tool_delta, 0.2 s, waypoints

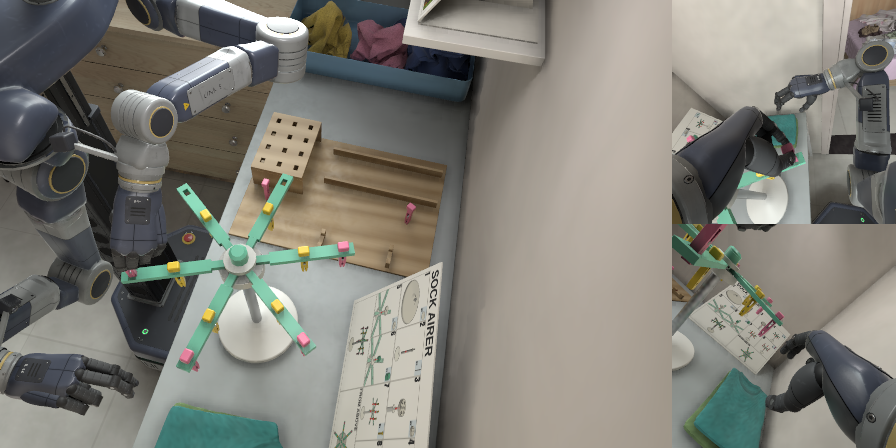R -332 840 187, 56 81 -17, 82 -57 0, 70, tips 15 4 125, 24 89 126, 6 89 125, -10 40 66, -21 39 60. L -316 734 368, -35 94 -7, -19 0 98, 3, tips 16 -33 124, 16 -58 126, 7 -44 65, -10 -42 58, -21 -41 52. Base. Camera 1893, 3 86 51, 100 -3 0

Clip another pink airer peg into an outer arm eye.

R501500500500500500501t500499500i500500500m500500500r500500499l500500500 L496500509500500500497t501492498i501508498m500500500r500501500l500500500 B501500500
